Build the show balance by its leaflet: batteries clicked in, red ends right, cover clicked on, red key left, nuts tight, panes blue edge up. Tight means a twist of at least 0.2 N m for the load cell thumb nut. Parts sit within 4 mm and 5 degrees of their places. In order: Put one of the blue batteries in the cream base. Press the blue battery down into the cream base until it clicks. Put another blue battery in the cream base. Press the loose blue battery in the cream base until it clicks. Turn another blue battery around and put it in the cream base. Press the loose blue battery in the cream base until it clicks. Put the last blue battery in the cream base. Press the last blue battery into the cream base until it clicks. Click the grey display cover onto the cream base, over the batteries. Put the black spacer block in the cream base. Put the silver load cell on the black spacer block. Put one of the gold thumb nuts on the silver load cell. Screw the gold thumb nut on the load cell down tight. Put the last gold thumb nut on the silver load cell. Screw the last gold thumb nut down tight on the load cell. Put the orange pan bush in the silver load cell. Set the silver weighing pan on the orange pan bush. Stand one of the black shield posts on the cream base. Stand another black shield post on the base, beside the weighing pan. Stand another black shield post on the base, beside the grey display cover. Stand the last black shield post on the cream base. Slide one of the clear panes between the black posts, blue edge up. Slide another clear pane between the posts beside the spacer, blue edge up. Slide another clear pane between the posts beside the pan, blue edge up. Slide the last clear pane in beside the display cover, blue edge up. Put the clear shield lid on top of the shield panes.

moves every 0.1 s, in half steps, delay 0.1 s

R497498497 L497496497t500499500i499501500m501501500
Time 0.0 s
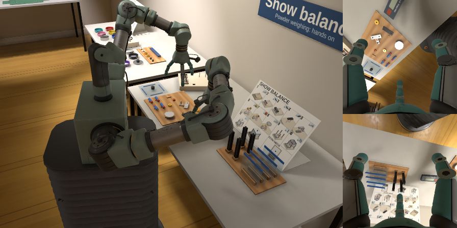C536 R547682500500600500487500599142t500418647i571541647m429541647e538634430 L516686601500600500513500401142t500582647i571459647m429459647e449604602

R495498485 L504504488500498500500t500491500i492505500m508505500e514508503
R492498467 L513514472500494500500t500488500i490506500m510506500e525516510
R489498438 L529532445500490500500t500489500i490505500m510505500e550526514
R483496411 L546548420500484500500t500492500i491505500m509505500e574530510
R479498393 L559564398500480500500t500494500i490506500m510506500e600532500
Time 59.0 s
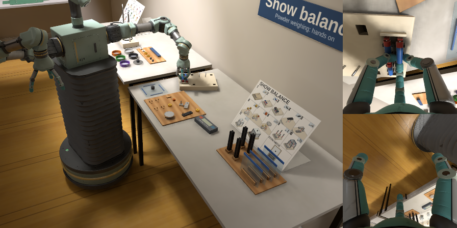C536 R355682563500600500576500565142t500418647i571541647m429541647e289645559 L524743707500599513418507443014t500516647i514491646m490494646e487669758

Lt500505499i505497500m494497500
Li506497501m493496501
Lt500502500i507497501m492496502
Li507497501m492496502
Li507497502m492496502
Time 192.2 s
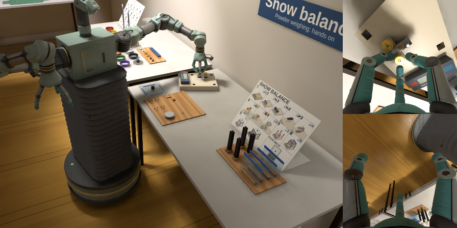C536 R375681528500600500576500565142t500418647i571541647m429541647e308644523 L554739720507600494514493401030t500523646i519488646m480488646e486659744

L498496501490358508500e502508499
L498498501490358508500
L498498501490358508500
L498496501492358507500e497512503
L498496501492358507500
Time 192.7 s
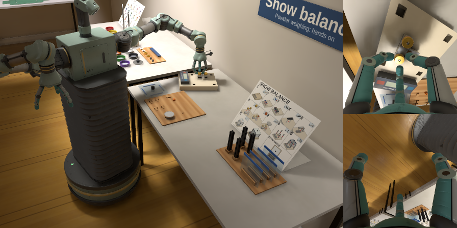C536 R375682528500600500576500565142t500418647i571541647m429541647e308644523 L554739720506600495593492464030t500523646i519488646m480488646e486660745

L497496499489358506500
L497498499490358508500
L497498499490358508500
L498496501490358508500e502508499
L498496501492358507500
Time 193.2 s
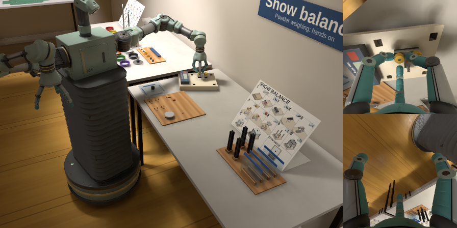C536 R375682528500600500576500565142t500418647i571541647m429541647e308644523 L554739720506600494577498563030t500523646i519488646m480488646e486662745

L496496501492356507500
L496496499490356508500e499510503
L497496499489358506500
L498496501489358506500
L498500501492358507500e502510499
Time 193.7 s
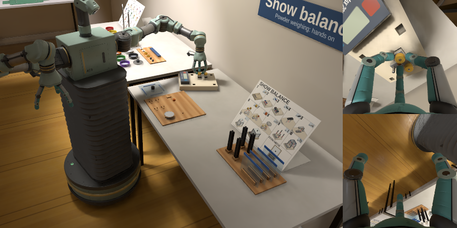C536 R375681528500600500576500565142t500418647i571541647m429541647e308644523 L554739720507600494483507598030t500523646i519488646m480488646e485663746

L498502501490358508500
L497506499490368508500
L498508501491388505500
L498506501495420504500t500495500i496503500m504502500
L498502501497454503500
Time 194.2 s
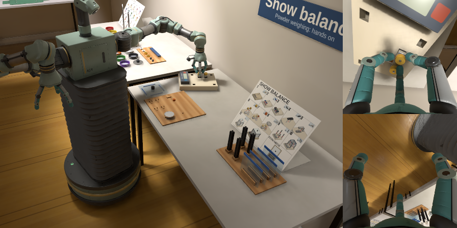C536 R375682528500600500576500565142t500418647i571541647m429541647e308644523 L554740720507600495410508542030t500523646i519488646m480488646e485665746

Lt500495500m504502500
L497498499t500501500i497502500m504502500
Lt500497499i497502499m502502499
Lt500493497i493504496m506504497
L498498501501516497500t500493497m505503497e499508503
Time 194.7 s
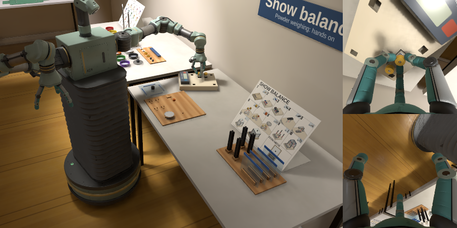C536 R375682528500600500576500565142t500418647i571541647m429541647e308644523 L554741720506600495405508529021t500519647i515491646m484491646e486665745

L498496501503544497500t500495498i496503498m504502498
L498496501504578494500
L498496501508606493500
L498496501508624493500
L498496501510634492500e505494496
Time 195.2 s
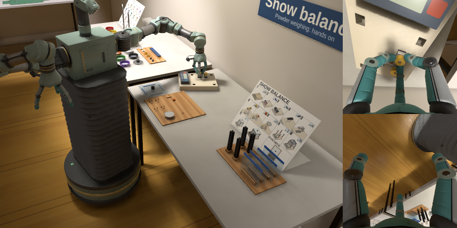C536 R375682528500600500576500565142t500418647i571541647m429541647e308644523 L554741720507600495435508576021t500519646i515490646m484491646e485664745

L498498501510636492500t500495498i496504498m505502498
L498498501510636492500t500494497i495505497m506502497
L498496501510636492500t500493497i494506497m507503497
L500496500508636493500e504500499
L500496500508636493500
